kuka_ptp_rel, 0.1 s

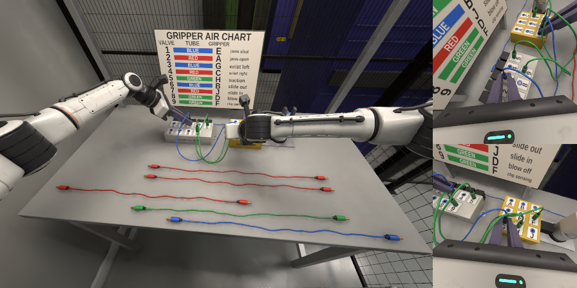R joints 87 31 -104 103 37 -65 86, 609 -98 933, 71 5 -71, 7 -100 0, 13. L joints 78 23 -79 45 108 -60 -55, 689 105 933, 26 -58 -77, -92 -39 -1, 13. Torso joints 390. Camera 150 -3 1358, 68 -2 -73, -3 -100 0

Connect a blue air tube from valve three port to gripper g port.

R: GRIP(0.0)
L: GRIP(0.5)
